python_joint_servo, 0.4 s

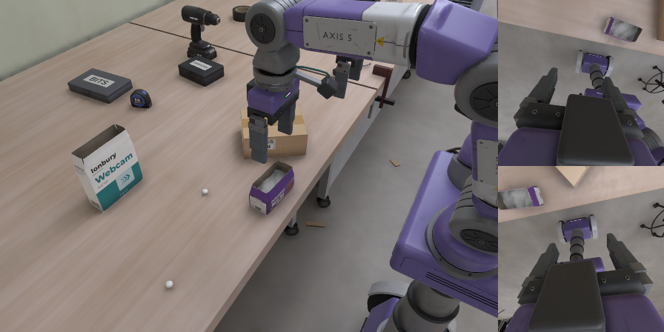R joints -25 16 -6 104 -19 68 27, 405 -113 286, 0 0 -100, 0 -100 0, 94. L joints -2 8 0 90 -20 83 4, 411 270 358, 1 -1 -100, 0 -100 1, 86. Torso joints 380. Camera 152 739 788, 41 -61 -68, -84 -54 -2
right.servo_j([-0.431, 0.272, -0.110, 1.809, -0.325, 1.195, 0.463])
right.gripper.move(0.094)
left.servo_j([-0.027, 0.140, -0.006, 1.569, -0.347, 1.442, 0.067])
left.gripper.move(0.086)
torso.move(0.380)

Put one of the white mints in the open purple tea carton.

right.servo_j([-0.391, 0.086, -0.139, 2.001, -0.356, 1.171, 0.411])
left.servo_j([0.091, 0.266, -0.072, 1.541, -0.338, 1.269, -0.072])
left.gripper.move(0.075)
